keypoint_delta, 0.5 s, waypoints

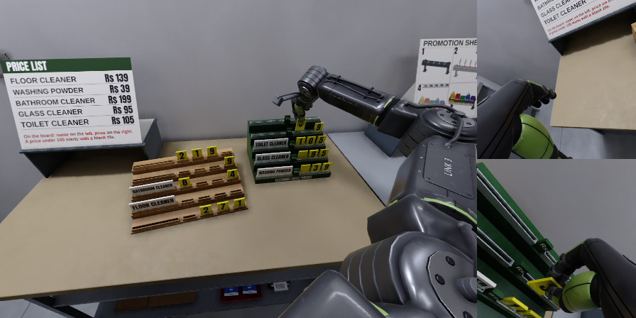R 241 365 664, 33 94 10, -14 -5 99, 1, tips 15 39 124, 24 55 125, 6 55 125, -10 42 56, -22 41 51. L -474 234 101, 0 100 0, 59 0 -81, 96, tips 15 12 123, 21 -106 124, 4 -106 125, -13 -107 122, -28 -104 102. Base. Head -36 40. Camera 570, 0 64 76, 100 0 0

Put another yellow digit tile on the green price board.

R543508524499500506500500497t501509496i499496499m500496498r500500500l500500500 L500500500 B500500500
